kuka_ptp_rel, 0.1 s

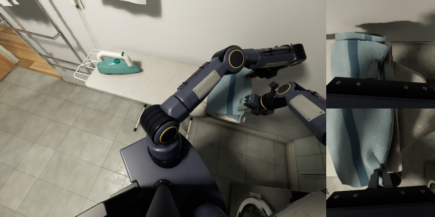R joints -29 61 3 72 -4 55 -5, 488 131 980, -11 28 -96, 63 -73 -28, 9. L joints 8 72 35 34 -74 91 54, 676 279 980, -3 36 -93, 62 -73 -30, 12. Torso joints 588. Camera 2 55 1584, 20 39 -90, 89 -46 0

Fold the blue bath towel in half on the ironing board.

R: GRIP(4.8)
L: GRIP(6.2)
